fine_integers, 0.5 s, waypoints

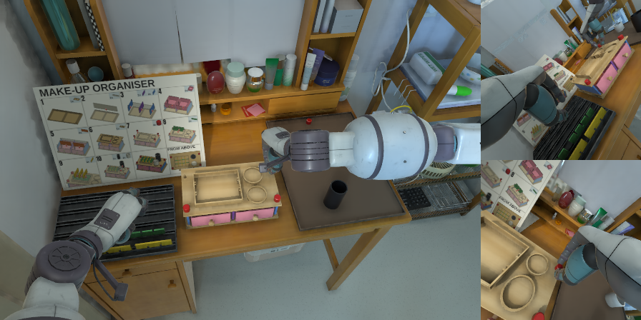R 699 121 854, 8 -1 -100, 99 -15 8, 4, tips 21 40 153, 24 73 155, 9 56 79. L 647 506 891, 40 -13 -91, -66 65 -38, 20, tips 21 -38 153, 29 -78 155, 5 -78 154. Base. Camera 223 442 1605, 55 -26 -79, -39 -92 4
69917,12145,85427,23409,20112,827,426,2130,3981,15307,2394,7285,15523,887,5609,7873,64712,50638,89150,-11323,25529,-4046,2008,2108,-3756,15315,2935,-7788,15475,540,-7819,15420,0,0,0

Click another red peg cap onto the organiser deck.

69938,12161,84800,23410,20113,824,0,2230,5131,15007,2594,6035,15123,886,5622,7880,64712,50636,89144,-11323,25530,-4046,2031,2114,-3697,15314,2933,-7880,15479,541,-7824,15417,0,9,-1
